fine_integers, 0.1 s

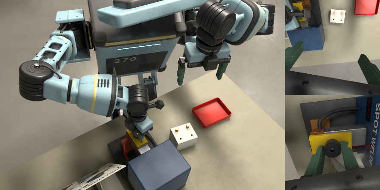R 438 -64 172, 0 0 -100, 89 45 0, 32. L 460 117 467, 0 0 -100, 0 100 0, 110. Base. Camera 966 -174 1091, -60 14 -79, 21 98 2
43802,-6361,17195,-16398,-26787,-2,3248,45982,11748,46686,21,-31408,4,11000,0,0,0

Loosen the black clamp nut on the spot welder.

43822,-6457,17394,-9612,-29901,0,0,45963,11695,46650,20,-31407,-1,11000,5,-1,0
